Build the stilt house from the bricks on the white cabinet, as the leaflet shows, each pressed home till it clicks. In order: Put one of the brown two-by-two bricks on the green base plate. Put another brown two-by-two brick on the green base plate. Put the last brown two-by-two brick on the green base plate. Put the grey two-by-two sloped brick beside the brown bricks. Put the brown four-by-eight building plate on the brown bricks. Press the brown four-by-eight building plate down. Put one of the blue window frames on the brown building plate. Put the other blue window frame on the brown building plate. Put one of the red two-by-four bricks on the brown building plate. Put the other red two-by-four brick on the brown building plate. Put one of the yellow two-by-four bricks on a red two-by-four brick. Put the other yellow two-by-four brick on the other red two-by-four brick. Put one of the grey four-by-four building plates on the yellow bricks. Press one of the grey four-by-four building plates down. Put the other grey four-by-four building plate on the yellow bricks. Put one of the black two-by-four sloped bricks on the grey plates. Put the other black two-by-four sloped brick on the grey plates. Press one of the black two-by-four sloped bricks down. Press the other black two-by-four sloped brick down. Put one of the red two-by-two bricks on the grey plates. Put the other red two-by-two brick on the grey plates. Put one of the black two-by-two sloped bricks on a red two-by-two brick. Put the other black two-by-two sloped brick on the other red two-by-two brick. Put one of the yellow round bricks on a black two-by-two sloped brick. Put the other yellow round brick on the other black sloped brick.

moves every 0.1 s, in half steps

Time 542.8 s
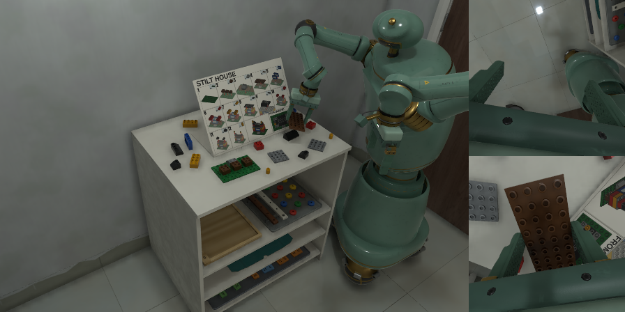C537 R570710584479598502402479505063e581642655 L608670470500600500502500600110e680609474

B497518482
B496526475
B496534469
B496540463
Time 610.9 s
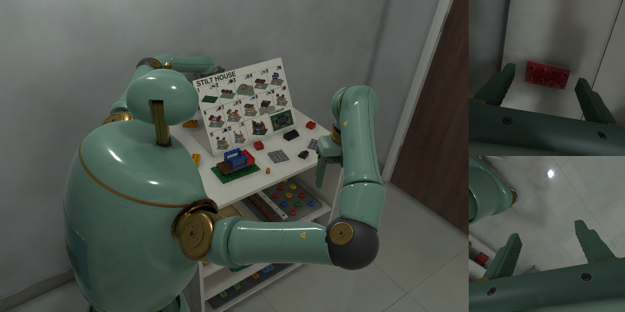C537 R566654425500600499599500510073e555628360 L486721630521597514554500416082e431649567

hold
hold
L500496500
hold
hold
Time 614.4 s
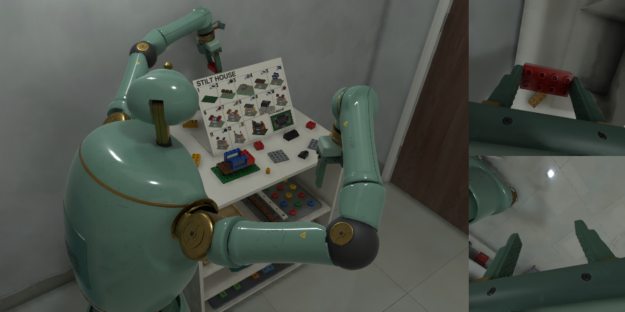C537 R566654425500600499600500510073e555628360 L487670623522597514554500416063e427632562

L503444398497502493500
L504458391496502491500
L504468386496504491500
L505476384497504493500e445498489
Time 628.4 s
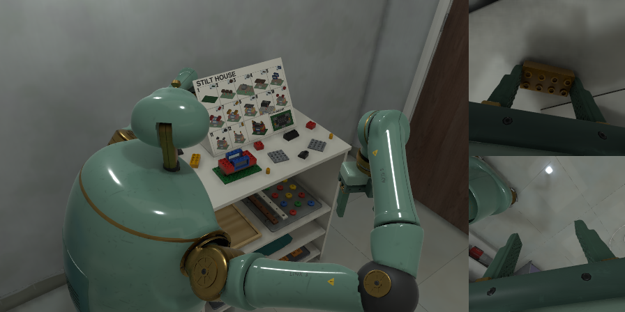C537 R574654402500600499600500510073e562628337 L460729604500600500600500502063e427687541

hold
L497494497
L488464492e487496501
L478432486e470482502
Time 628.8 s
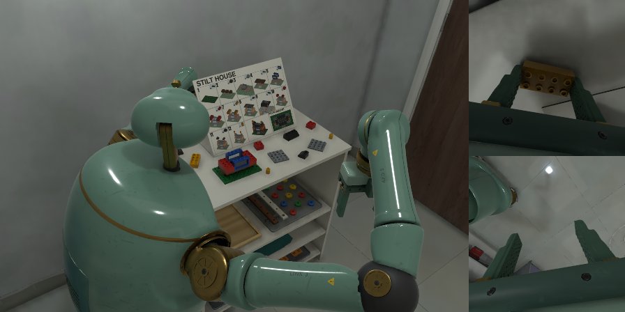C537 R574654402500600499600500510073e562628337 L459726604500600500600500502063e425687542

L460416474e435460502
L444416463e411446498
L434418455
L433418453
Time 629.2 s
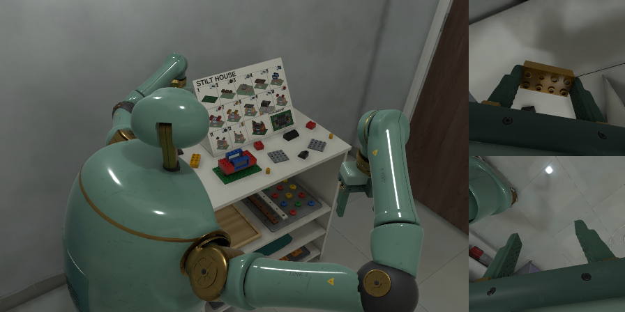C537 R574654402500600499600500510073e562628337 L449709597500600501600500502063e409677541

L431420454
L433420453497500499500
L446424443
L466432430500502500500
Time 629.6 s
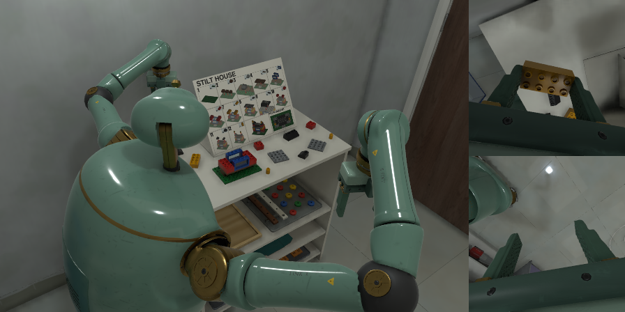C537 R574654402500600499600500510073e562628337 L436693587500600501600500502063e391659535

L505458419500512500500
L543486415501522502500
L566508422502530504500
L573514428502534504500
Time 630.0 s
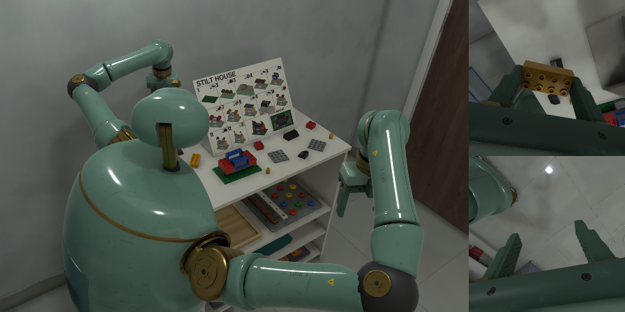C537 R574654402500600499600500510073e562628337 L442688571498600503599502488063e385648529

L572516435503536503500e527542527
L565518438503532503500e541582539
L565520440503532503500e555608541
L572518440505536502500e569588537
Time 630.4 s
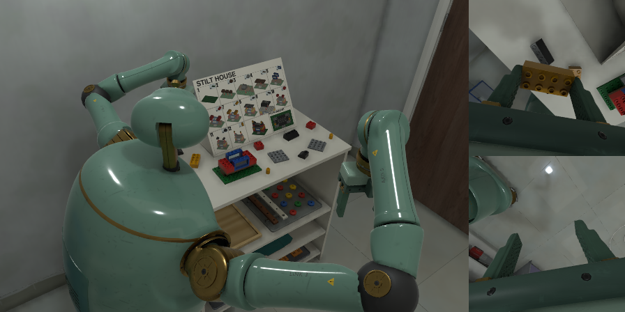C537 R574654402500600499600500510073e562628337 L456692558497600506594505465063e393662536

L578516435507538501500e568550531
L578514430507538501500e569524526
L578516430504536500500e570512524
L578516430504536500500e575504521
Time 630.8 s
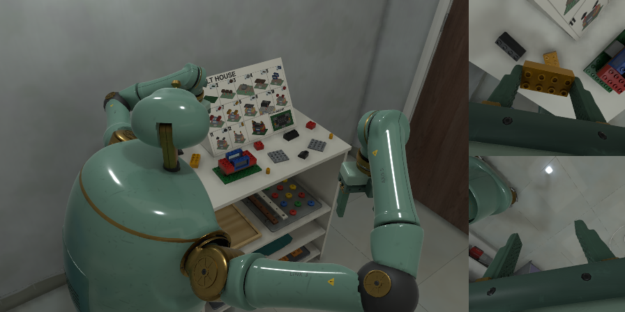C537 R574654402500600499600500510073e562628337 L473696544498599512581509442063e408669542

L577518431506538499500e574502518
L577518431506538499500e579500515
L577520433505536498500e581498510
L574524434505536498500e579496506
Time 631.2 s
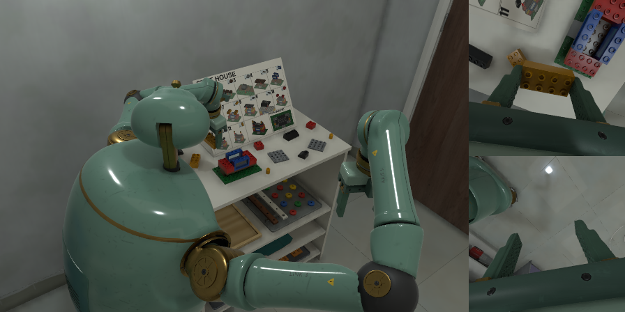C537 R574654402500600499600500510073e562628337 L489700530501598518563513423063e424669545

L561528445504528498500e564500502
L542536462502516499500e546512499
L523528479499508498500
L509516490
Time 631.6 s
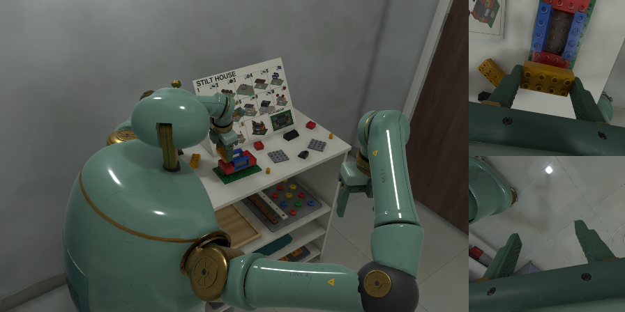C537 R574654402500600499600500510073e562628337 L498706522504598520551515415063e435670545

hold
hold
L498502501
L501514502
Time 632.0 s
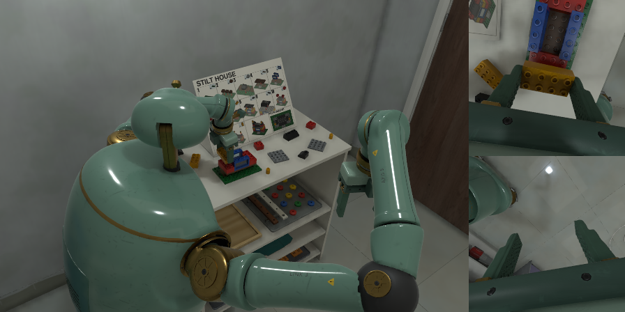C537 R574654402500600499600500510073e562628337 L498706521505598519551514415063e435671545

L503524503500498500500
L503528503
L502526504
L500518504500500500500
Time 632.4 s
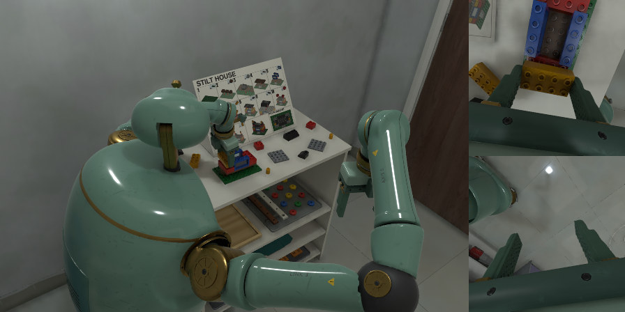C537 R574654402500600499600500510073e562628337 L499712522504598519551514415063e435675545

L499510503
L498506501
L500504500
L503500503
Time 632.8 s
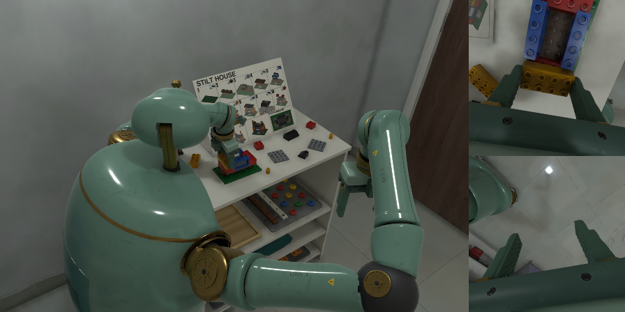C537 R574654402500600499600500510073e562628337 L499714523504598519551514415063e434676544

L504500505
L501500506
L497500508
L497502508494500501500
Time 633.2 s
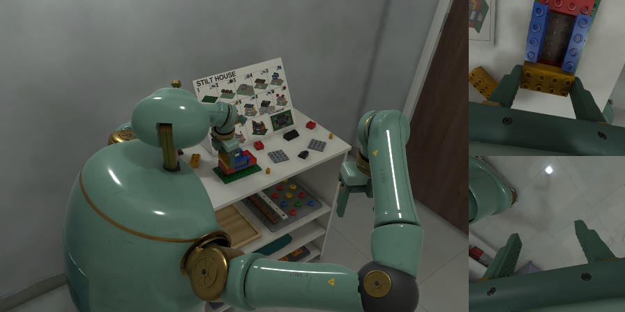C537 R574654402500600499600500510073e562628337 L500714524504598519551514415063e434676544

L501504506488500503500
L500506504485500505500
L499508503480500504500
L499512503480500504500
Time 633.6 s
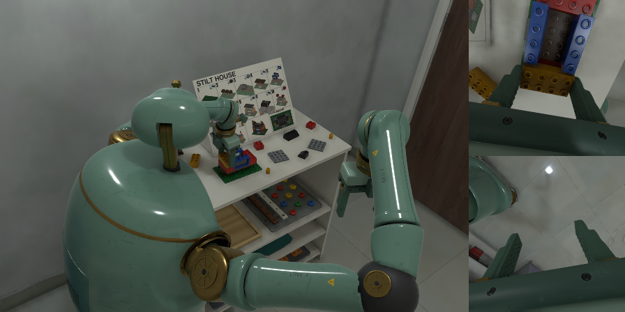C537 R574654402500600499600500510073e562628337 L500715525502600507551505414063e433677544

L499518503485500505500
L499524503
L498528501
L498524501
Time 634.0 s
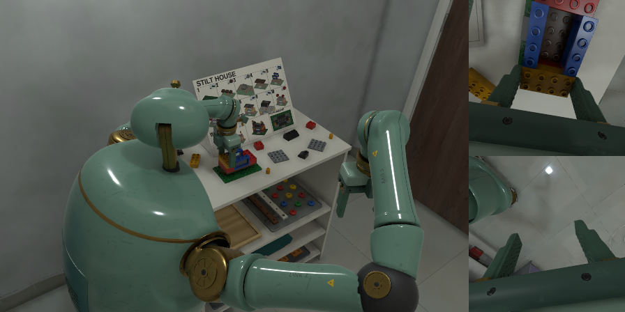C537 R574654401500600500600500510073e562628337 L500716525500600500551500414064e432679544

L498520501499500503500
L498506501
L498496501
L498494501
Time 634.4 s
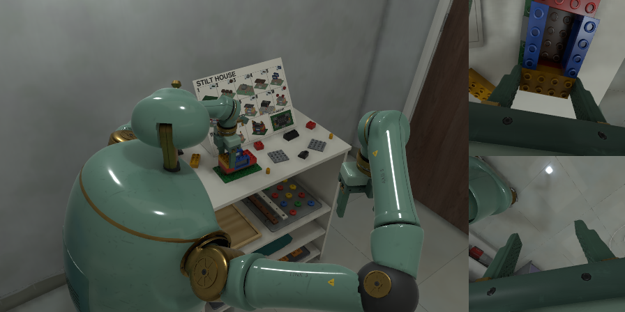C537 R574654402500600499600500510073e562629337 L500717525499600500551500414063e432678544

hold
hold
L500496500
L500496500500500500514
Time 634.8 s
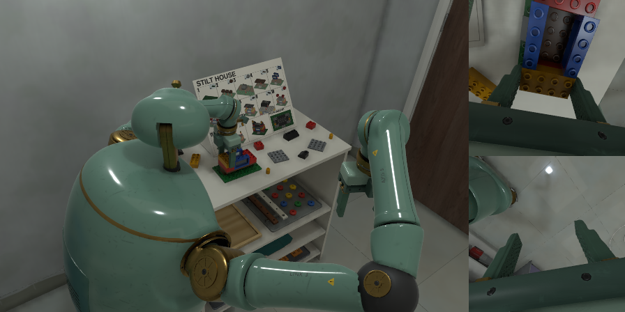C537 R574654402500600499600500510073e562628337 L500716525499600500551500414063e433678544

L500498500500500500510
hold
hold
hold
hold
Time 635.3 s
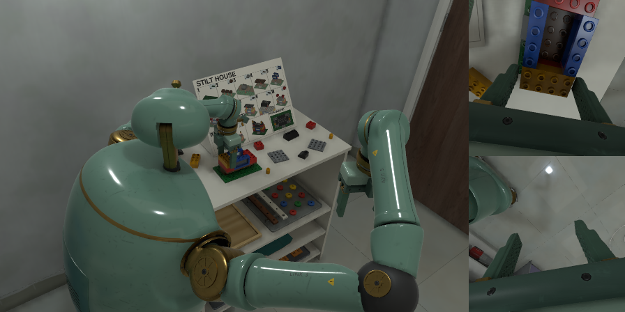C537 R574654402500600499600500510073e562628337 L500716525499600500551500414073e433678544

R490520526500498500505 L499464498500494496500e499486503
R479542555500494500500 L500430500499486492500e496466506
R473554573500492500500 L503414501499478487500e490454507
R473558578500492500503 L504416500499470483500e489456505
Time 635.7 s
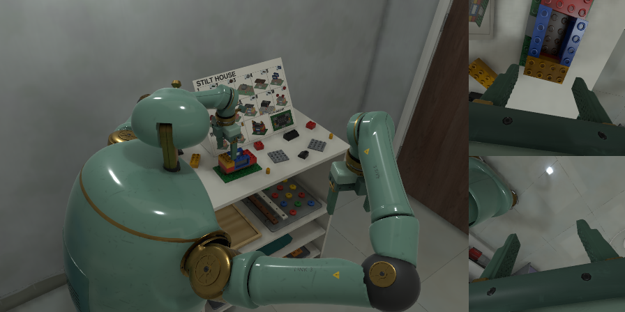C537 R571661411500600499599500513078e566631344 L500705525504600500558497419073e432672545

R472562580502492499500 L505414498500466480500
R473564582502492499500 L506416499500466480500
R473562582503492501500 L508414499500466480500
R473562582503492501500 L507416501503466481500
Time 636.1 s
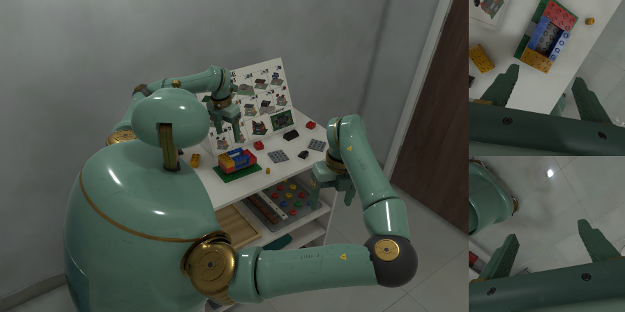C537 R565674428500600499598500519081e572636358 L502687525518598503575488435073e430663546

R470562581502492499500 L505414502504466481500
R470560581502492499500 L505412502504466481500
R470560581502492499500 L505412502505466482500
R473560582502492499500 L507414501508466483500
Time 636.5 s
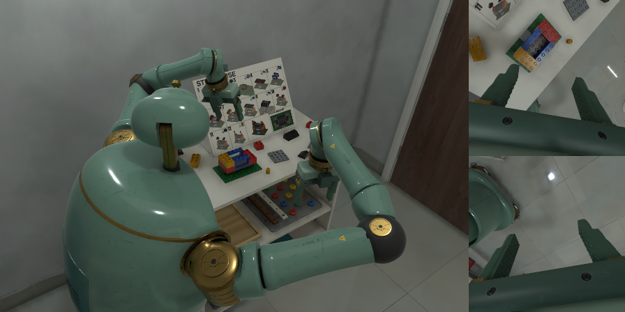C537 R560687445500600499597500524081e574641375 L503669526530595512587478455073e429652545

R472562585502492499500 L505414502510466483500e497430488
R471560583502492499500 L503420503510470483500e490430483
R472558580502492499500 L498448501506482489500e490454487
R476556574502492499500 L498482501
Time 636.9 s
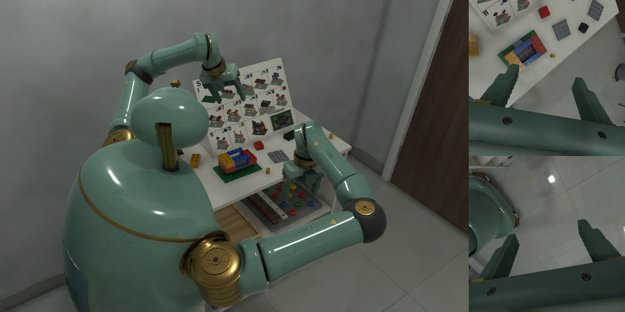C537 R554700462500600499595500530081e572648392 L504654526536590524592471472073e428639542

R486534548 L501498502500498500500
R492512517
hold
hold
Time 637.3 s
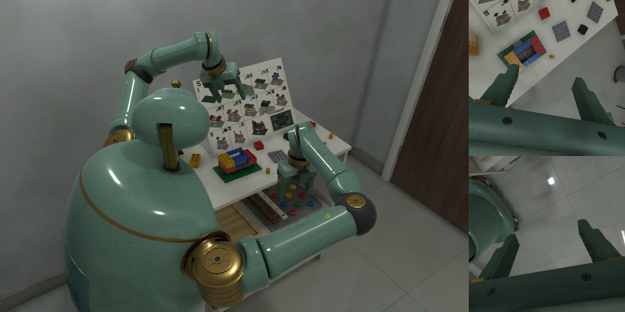C537 R552704468500600499595500532081e570651398 L504654526536590525592471473073e428639542

hold
hold
B500499502
B501498508
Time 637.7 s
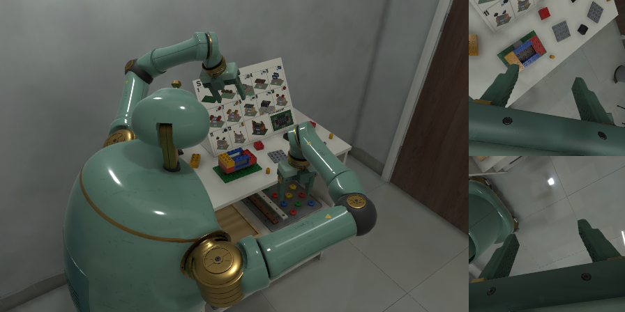C537 R552704468500600499595500532081e571651398 L504654526536590525592471473073e428639542

B503495516
B505493525
B506490534
B507488543
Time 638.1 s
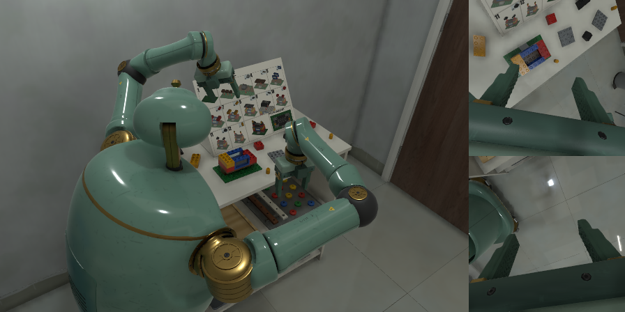C537 R551704473500600500593500537081e573651406 L499654529534590526593471478073e421639540

B509486551
R500498500 B511484557
B512482564
B513480570
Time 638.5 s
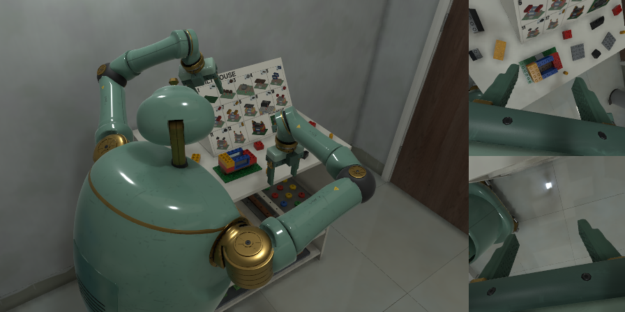C537 R544704489500600500585500553081e577651425 L483654535529590532596471495073e406639533

B514479575
B514479579
B515478582
B516476585
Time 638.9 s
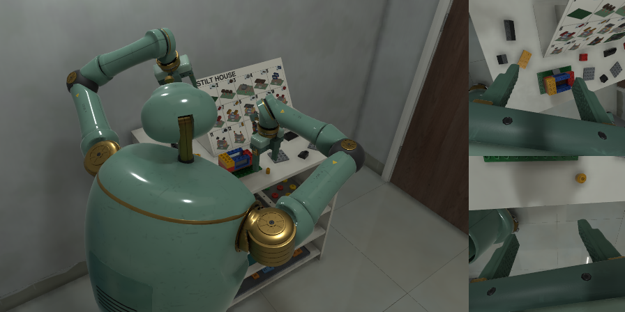C537 R531704508501600500571500571081e578651453 L461654538521590538594471517073e387639519

B516476586
B516476586
B516477585
B516477584
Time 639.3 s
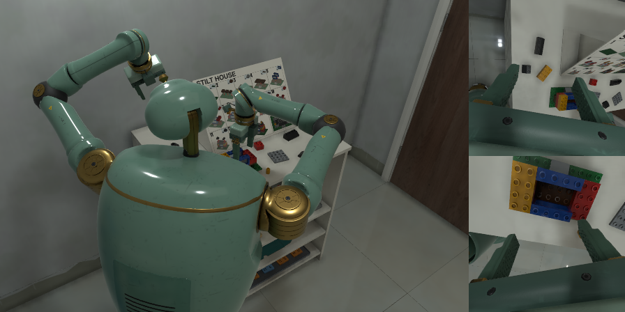C537 R512704524501600500551500586081e571651482 L437654536511590542587471540073e370639499

B515478580
B515479577
B514480573
B512481567
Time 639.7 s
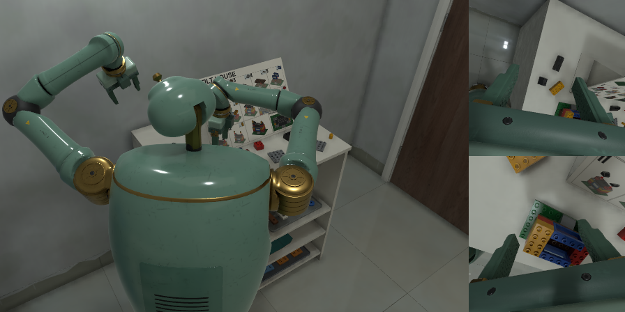C537 R492704534501600500530500595081e559651507 L416654529501590543576471558073e359639478

B511483561
B510484554
B508486547
B507489539
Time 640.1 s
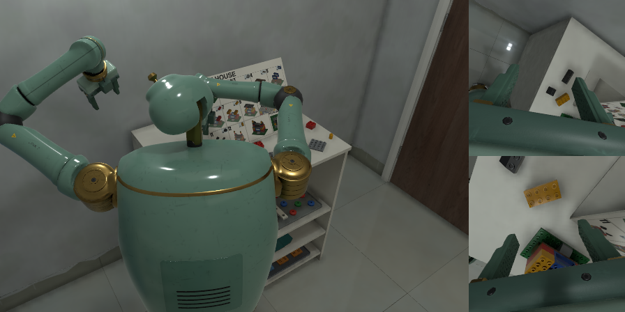C537 R477704538501600500515500599081e547651523 L403654522494590543566471570073e355639461

B506492531
B504494522
B502496513
hold
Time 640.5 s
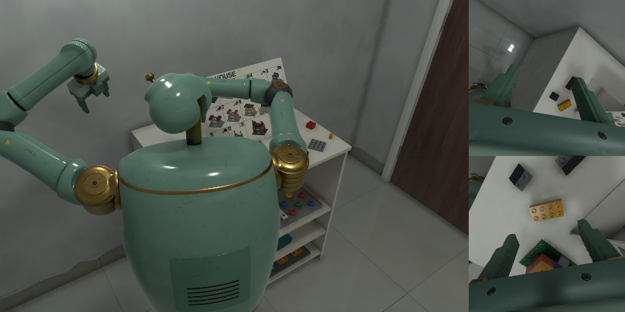C537 R470704540501600500508500600081e541651529 L397654518492590542561471574073e353639454

hold
hold
R502524499
R502548499
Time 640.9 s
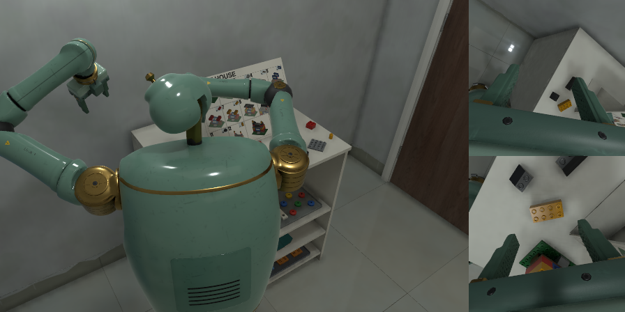C537 R470706540501600500508500600081e542652529 L397654518491590542560471574073e353639454

R504564498
R503562497500502500500
R501554497
R499542498
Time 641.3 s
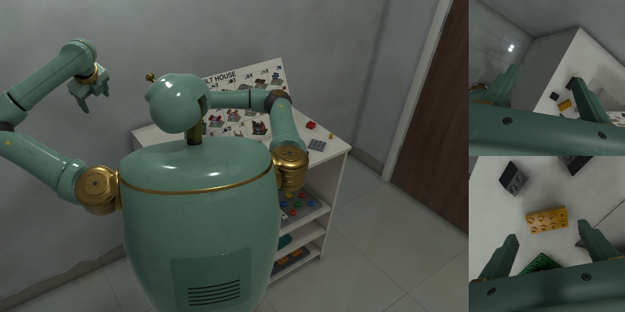C537 R471717539501600500508500600081e542659530 L397654518491590542561471574073e353639454

R499524498
R502508499
hold
hold
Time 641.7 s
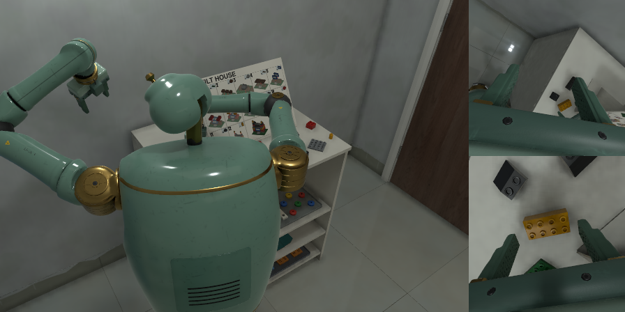C537 R471722539501600500508500600081e542661530 L397654518491590542561471574073e353639454

R500518500
R498536501
R500534500
R500518500
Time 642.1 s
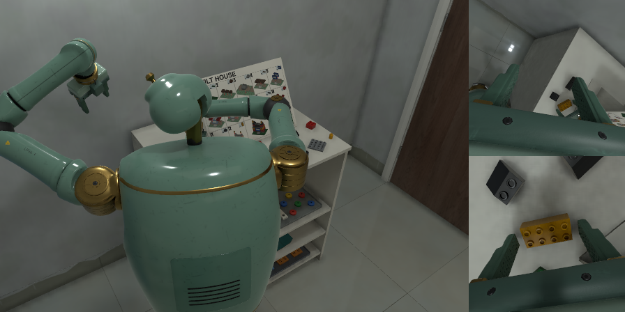C537 R470727540501600500508500600081e541665530 L397654518491590542561471574073e353639454

R502508499
hold
hold
R499498498500500500460
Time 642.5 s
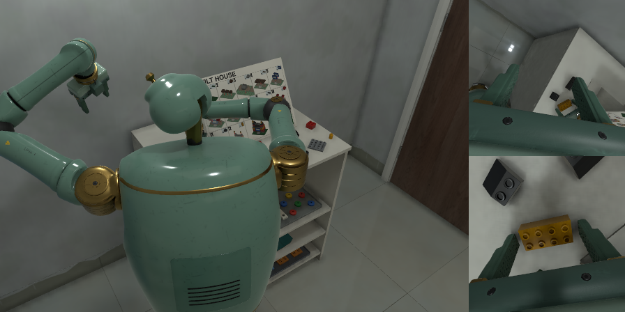C537 R470729540501600500508500600081e542665530 L397654518491590542561471574073e353639454

R499498498500500500460
R500498500500500500460
R502498499500500500490
R502498499500500500490
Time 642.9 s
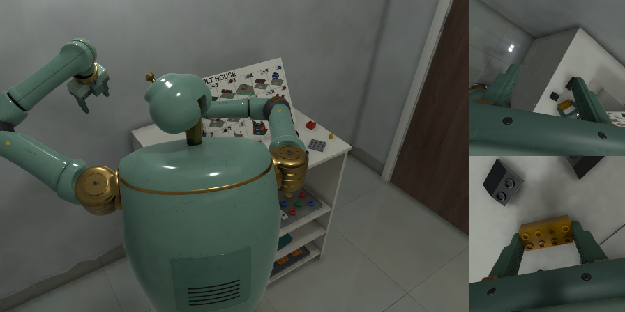C537 R470728540501600500508500600062e541665530 L397654518491590542561471574073e353639454

R500498500500500500490
hold
R499500498
hold
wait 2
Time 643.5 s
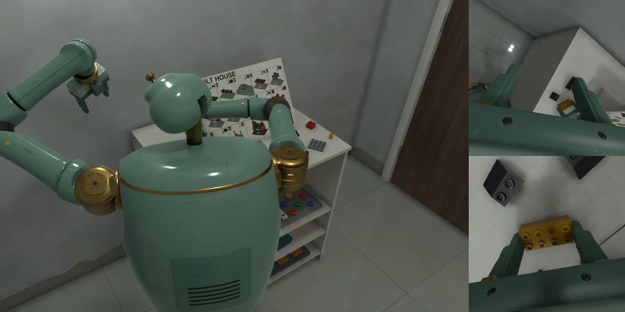C537 R470728540501600500508500600062e541665530 L397654518491590542561471574073e353639454

R504464500503494501500
R513432499503486503500
R534418498504478505500
R557426496505474506500
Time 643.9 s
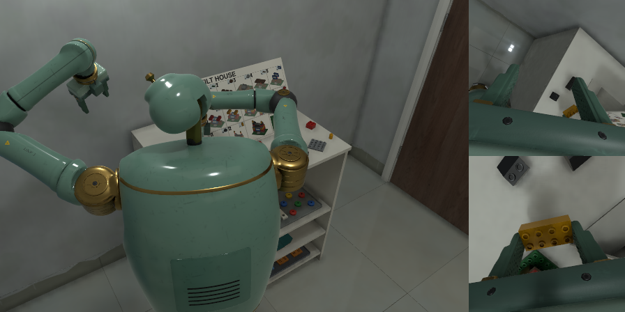C537 R475716540498600503497497600062e546658530 L397654518491590542561471574073e353639454

R579440495505472506500
R591456492505472506500
R595468493505472506500
R597476492505472506500
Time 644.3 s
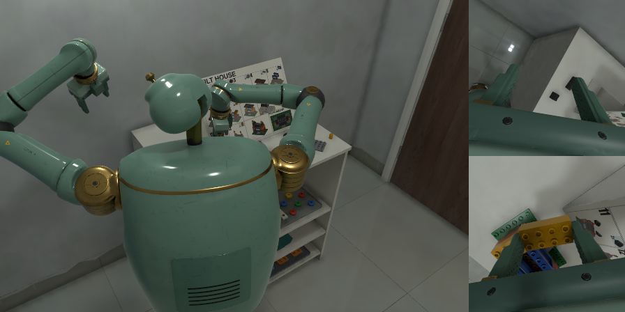C537 R494707539491599507477491597062e567653525 L397654518491590542561471574073e353639454

R600480493502470505500
R600482493502470505500
R598488494503472507500
R593494492501474508500
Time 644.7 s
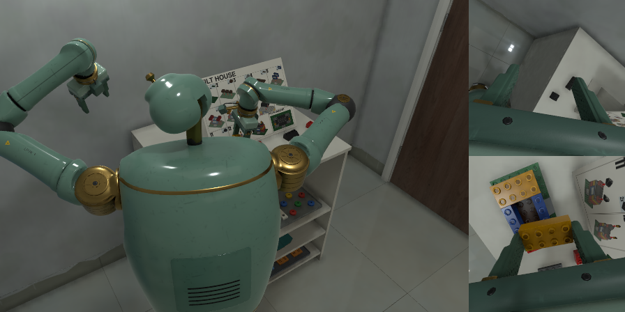C537 R514704537484599507458487590062e589653513 L397654518491590542561471574073e353639454

R574508493501478506500
R549518496501484502500
R523516498500492500500
R508506499
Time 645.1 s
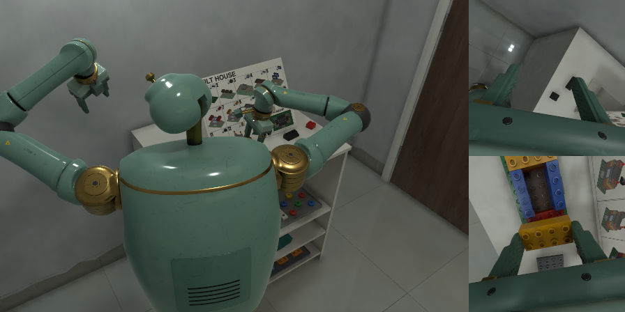C537 R522707537482598506450486585062e599656504 L397654518491590542560471574073e353639454

hold
hold
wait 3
R497500499
hold
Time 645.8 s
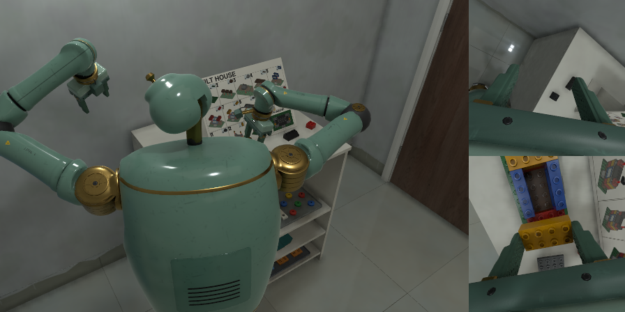C537 R522707537482598505450486585062e599656504 L397654518491590542561471574073e353639454

hold
hold
R503510501
R503522503
R499528503
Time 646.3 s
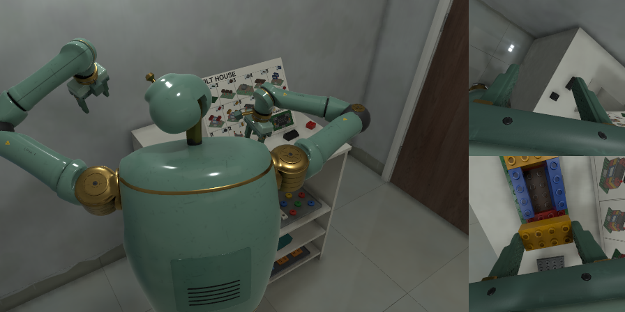C537 R523709537482598505450486585062e599657504 L397654518491590542561471574073e353639454

R495524502500498500500
R496518500
R497510499
R499506498
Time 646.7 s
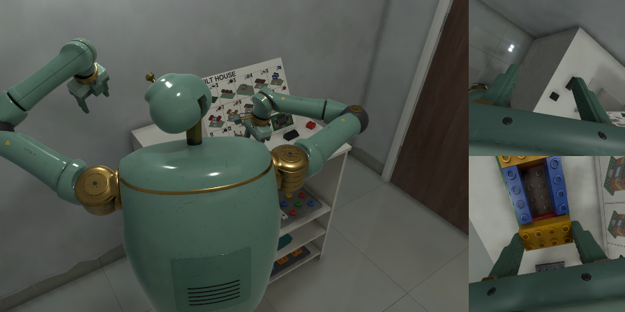C537 R522713537482598505449486585062e598659505 L397654518491590542561471574073e353639454

hold
R497500497
R494500496
R491500500
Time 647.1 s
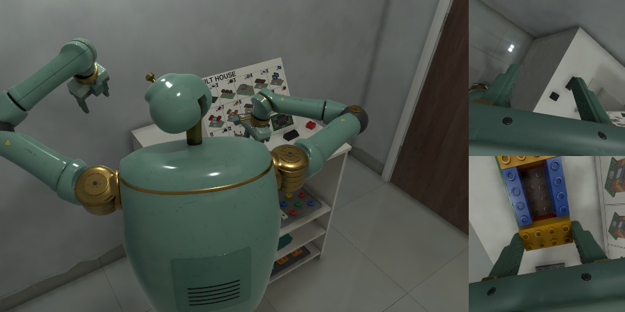C537 R521714537482598505449486585062e598659506 L397654518491590542561471574073e353639454

R493500503
R494502505498502496500
R495504502498502490500
R496506500496500482500
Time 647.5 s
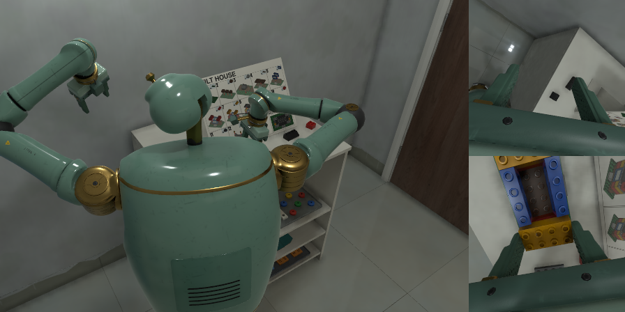C537 R520714538484599504450488586062e595658508 L397654518491590542561471574073e353639454

R497508499495500478500
R497512499496500480500
R498516501497500484500
R500522500
